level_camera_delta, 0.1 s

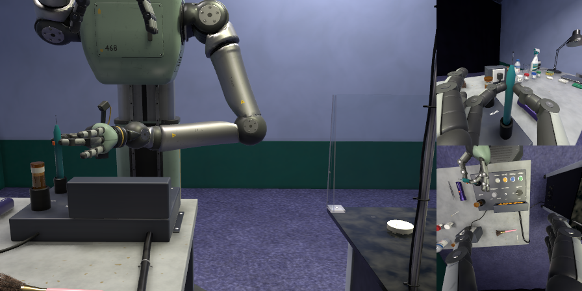R -201 -73 812, 0 100 0, 100 0 -1, 126, tips 0 -75 145, 23 74 147, 0 74 147, -23 74 147. L -367 180 940, -58 -8 -81, -81 0 58, 9, tips 0 15 144, 23 -78 145, 0 -11 146, -23 -85 142. Camera 352, 0 20 98, 100 0 0

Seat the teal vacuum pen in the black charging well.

R500500500500500500500 L500506500500500500491t500487494i500500500m500521490r500500500
